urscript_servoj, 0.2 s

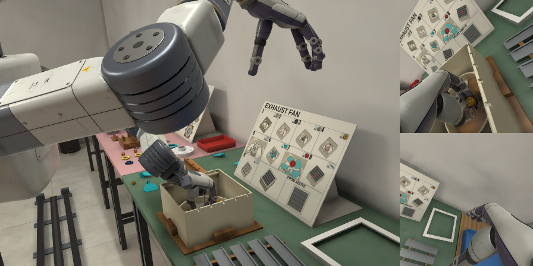R joints 100 29 -66 86 -114 99 -129, 622 -123 1260, 0 0 -100, 100 0 0, 96, tips 15 -12 123, 21 106 124, 4 106 125, -13 107 122, -28 104 102. L joints 57 24 -88 113 20 -109 102, 470 81 864, 2 14 -99, -92 -38 -7, 22, tips 15 -28 125, 24 -65 125, 6 -65 126, -10 -41 66, -21 -39 59. Torso joints 731. Base. Camera 353 -762 1346, 14 95 -29, 98 -17 -8
servoj([1.7516, 0.5026, -1.1452, 1.5093, -1.9902, 1.7192, -2.2539]) # right
rq_move(0) # right
set_thumb([0.015, -0.012, 0.123]) # right
set_index([0.021, 0.106, 0.124]) # right
set_middle([0.004, 0.106, 0.125]) # right
set_ring([-0.013, 0.107, 0.122]) # right
set_little([-0.028, 0.104, 0.102]) # right
servoj([0.9993, 0.4244, -1.5437, 1.9727, 0.3508, -1.9083, 1.7721]) # left
rq_move(197) # left
set_thumb([0.015, -0.028, 0.125]) # left
set_index([0.024, -0.065, 0.125]) # left
set_middle([0.006, -0.065, 0.126]) # left
set_ring([-0.010, -0.041, 0.066]) # left
set_little([-0.021, -0.039, 0.059]) # left
set_torso([0.731])
set_base([0.000, 0.000, 0.0000])

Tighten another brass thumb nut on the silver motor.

servoj([1.7514, 0.5033, -1.1449, 1.5101, -1.9901, 1.7192, -2.2537]) # right
servoj([1.0000, 0.4235, -1.5457, 1.9695, 0.3507, -1.9077, 1.7696]) # left
rq_move(215) # left
set_thumb([0.015, -0.034, 0.125]) # left
set_index([0.024, -0.060, 0.125]) # left
set_middle([0.006, -0.060, 0.126]) # left
set_base([0.000, 0.000, -0.0001])
